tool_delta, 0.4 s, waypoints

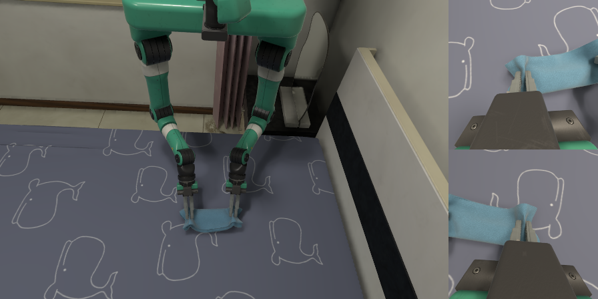R -79 1055 515, 9 78 -62, -99 1 -13, 9. L 99 1055 528, -4 78 -63, -100 -1 6, 9. Base. Camera 1321, 5 77 63, 100 -6 0

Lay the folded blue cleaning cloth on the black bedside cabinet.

R531500460506513493495 L532501461495513507495 B500500500
